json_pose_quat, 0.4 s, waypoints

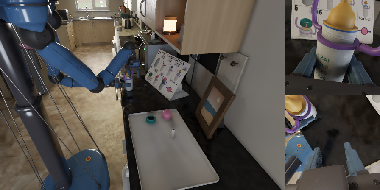R 538 74 186, 17 16 -97, 89 -44 8, 50. L 535 208 62, 99 -14 -9, -14 -99 0, 60. Base. Camera 231 -937 682, 29 80 -53, 94 -34 1
{"right": {"position": [0.538, 0.074, 0.186], "rotation": [0.023, -0.842, -0.526, -0.114], "gripper": 0.050}, "left": {"position": [0.535, 0.208, 0.062], "rotation": [0.046, 0.738, -0.052, 0.671], "gripper": 0.060}, "base": [0.000, 0.000, 0.000]}

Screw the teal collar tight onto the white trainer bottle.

{"right": {"position": [0.543, -0.040, 0.139], "rotation": [-0.018, -0.705, -0.703, -0.087], "gripper": 0.084}, "left": {"gripper": 0.051}}
